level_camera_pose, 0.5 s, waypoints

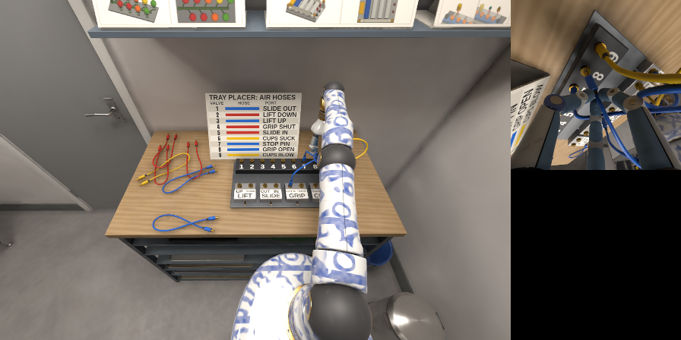R 262 624 620, -7 96 -28, 7 -27 -96, 7, tips 0 -11 146, 10 7 148, -9 5 148. Base. Head 0 50. Camera 733, 0 77 64, 100 0 0
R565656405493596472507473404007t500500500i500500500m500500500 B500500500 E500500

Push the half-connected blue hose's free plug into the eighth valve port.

R565656405493596472507473404000t500503500i496497499m503499499
